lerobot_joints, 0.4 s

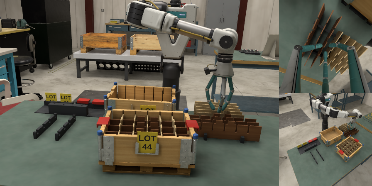R joints 92 -4 -104 74 -84 77 77, 447 204 107, -1 0 -100, -100 0 1, 27, tips 0 -20 199, 17 10 200, -17 10 199. Torso joints 445. Base. Camera 1520 -5 507, -94 -11 -31, -13 99 2
{"j1.pos": 92.1, "j2.pos": -4.5, "j3.pos": -104.4, "j4.pos": 73.8, "j5.pos": -83.8, "j6.pos": 76.8, "j7.pos": 77.2, "grip.pos": 16, "thumb_x.pos": 0.0, "thumb_y.pos": -19.9, "thumb_z.pos": 199.3, "index_x.pos": 17.4, "index_y.pos": 10.4, "index_z.pos": 199.8, "middle_x.pos": -17.3, "middle_y.pos": 9.9, "middle_z.pos": 199.3, "t1.pos": 444.5, "forward.pos": 0.0, "left.pos": 0.0, "turn_left.pos": 0.0}

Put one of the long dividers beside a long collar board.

{"j1.pos": 92.1, "j2.pos": -4.8, "j3.pos": -104.5, "j4.pos": 73.3, "j5.pos": -84.2, "j6.pos": 76.5, "j7.pos": 77.3, "grip.pos": 16, "thumb_x.pos": 0.0, "thumb_y.pos": -19.0, "thumb_z.pos": 198.9, "index_x.pos": 17.3, "index_y.pos": 10.4, "index_z.pos": 199.8, "middle_x.pos": -16.8, "middle_y.pos": 9.4, "middle_z.pos": 199.2, "t1.pos": 444.6, "forward.pos": 0.0, "left.pos": 0.0, "turn_left.pos": 0.0}
